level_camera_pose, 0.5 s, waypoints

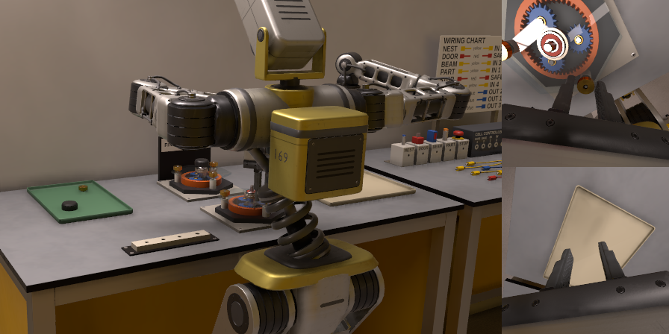R 274 386 1859, 0 100 0, -94 0 34, 40. L 58 488 1611, 0 100 1, 96 0 -29, 32. Base. Camera 1409, 1 25 97, 100 -4 0
R569597715500600500406500534040 L514622653500600501596500471032 B500500500

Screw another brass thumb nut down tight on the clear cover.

R568597715 L514622653500600500571500571032
